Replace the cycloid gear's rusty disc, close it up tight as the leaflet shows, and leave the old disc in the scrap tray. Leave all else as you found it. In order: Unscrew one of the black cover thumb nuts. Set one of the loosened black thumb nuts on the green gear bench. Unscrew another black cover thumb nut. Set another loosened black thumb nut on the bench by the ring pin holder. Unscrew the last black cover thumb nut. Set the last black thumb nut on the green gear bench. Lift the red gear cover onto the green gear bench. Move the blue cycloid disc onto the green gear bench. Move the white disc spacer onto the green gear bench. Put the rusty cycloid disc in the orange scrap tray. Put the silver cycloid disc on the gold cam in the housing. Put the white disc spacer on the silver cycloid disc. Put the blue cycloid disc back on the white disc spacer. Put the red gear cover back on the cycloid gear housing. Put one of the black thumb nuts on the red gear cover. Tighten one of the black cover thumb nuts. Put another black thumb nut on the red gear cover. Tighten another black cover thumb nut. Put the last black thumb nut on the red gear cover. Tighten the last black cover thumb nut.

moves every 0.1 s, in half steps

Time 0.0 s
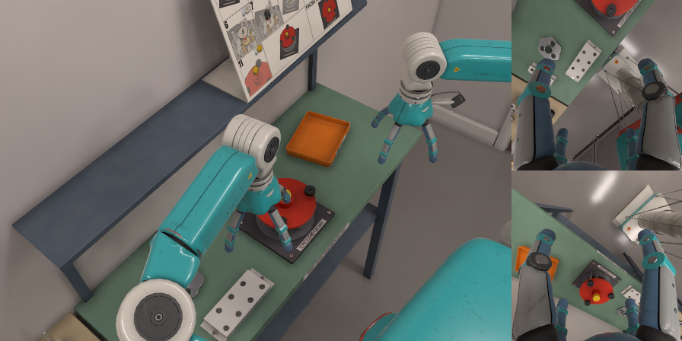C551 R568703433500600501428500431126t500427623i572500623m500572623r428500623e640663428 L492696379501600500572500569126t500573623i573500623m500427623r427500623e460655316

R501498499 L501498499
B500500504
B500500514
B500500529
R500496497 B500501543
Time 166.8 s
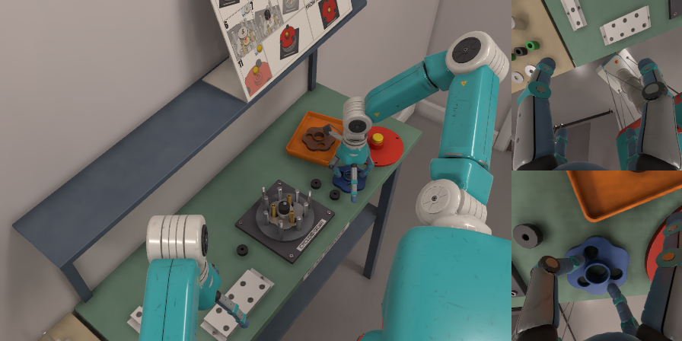C551 R550771466500600500600500496046t500470623i596500609m500530623r404500609e603669452 L468696336501600500527500596126t500573623i573500623m500427623r427500623e473655266

R501510499
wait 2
Rt500503500m500496500
Rt500504500
hold
Rt500504500m500496500
Rt500504500m500496500
Rt500504500m500496500
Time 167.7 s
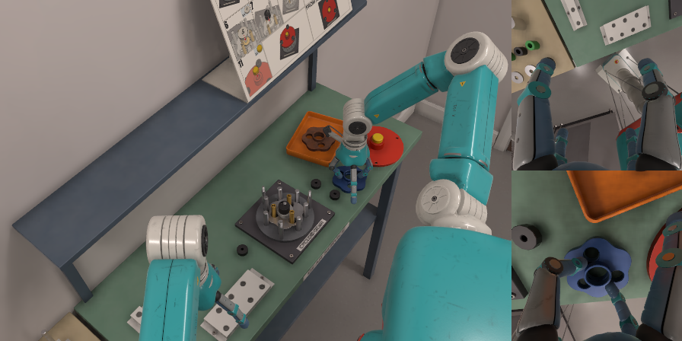C551 R550772466500600500600500496036t500476623i596500609m500525623r404500609e603670452 L468696336501600500527500596126t500573623i573500623m500427623r427500623e473655266

Rt500504500m500501500
Rt500504500
Rt500504500
Rt500502500
Rt500509496i498500502m500486495r501500502
Rt500518490i496500504m500471486r504500503
Rt500525484i495500504m500464476r505500504
Ri495500504m500466478r507500506
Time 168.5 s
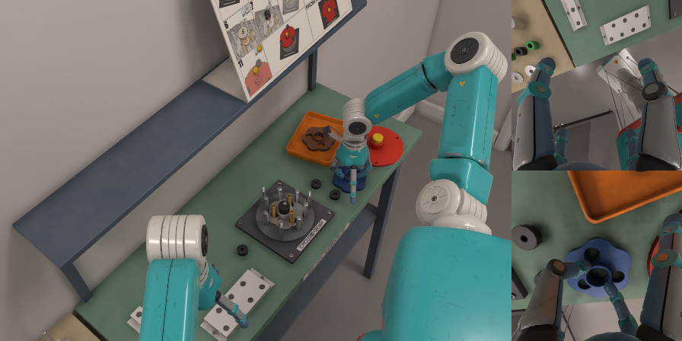C551 R550772466500600500600500496028t500480622i593500611m500522622r408500613e603670452 L468696336501600500527500596126t500573623i573500623m500427623r427500623e473655266

R503498500t500525485i495500504m500466478r505500504
R503494500t500524485i495500504r503500502
R503486500i494500504r503500502
R497468497499496501500
R488446492499490501500i497500502m500466477r503500502
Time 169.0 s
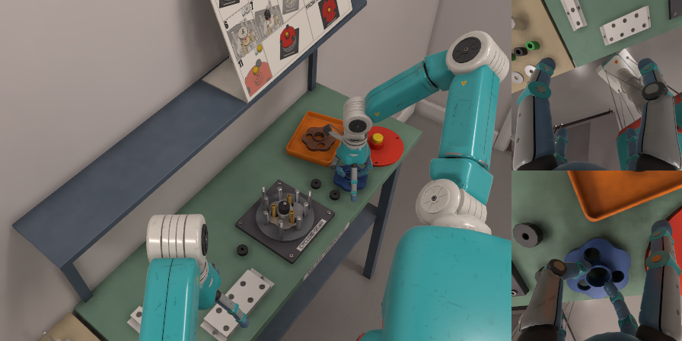C551 R550769466500600499600500497028t500481622i585500617m500522622r415500617e604669451 L468696337501600500527500596126t500573623i573500623m500427623r427500623e473655266

R472426481500484500500i495500503e518490489
R453416469500478500500
R436424457500472500500
R427438449500470500500
R420450445500468500500
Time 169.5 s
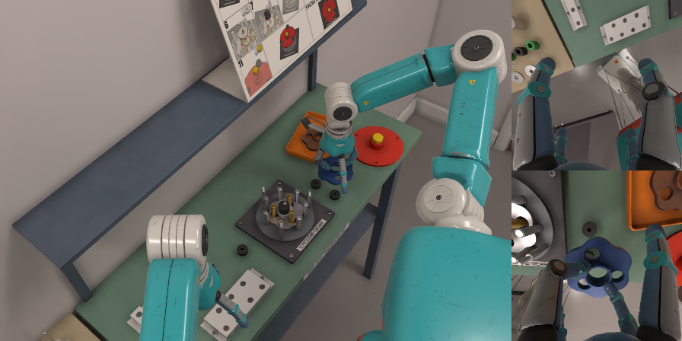C551 R536751457500600500598500520028t500481622i580500620m500522622r417500619e603669452 L468696336501600500527500596126t500573623i573500623m500427623r427500623e473655266

R417460443500468500500
R415474439499468501500
R414484437499470501500
R415500439500472500500e406532519
R423514442500476500500
